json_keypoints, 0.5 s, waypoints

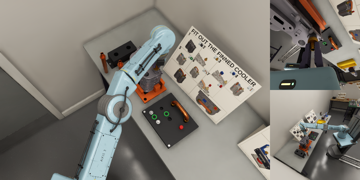R 760 -86 226, -2 -2 -100, 38 -93 1, 11. Base. Camera 233 -139 1081, 40 12 -91, 30 -95 0
{"arm": {"points": [762.0, -83.7, 345.9, 754.3, -71.3, 225.8, 766.0, -99.8, 226.0]}, "base": [0.0, 0.0, 0.000]}

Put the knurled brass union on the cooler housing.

{"arm": {"points": [761.8, -84.3, 343.8, 759.8, -75.0, 223.8, 760.2, -95.0, 223.9]}}
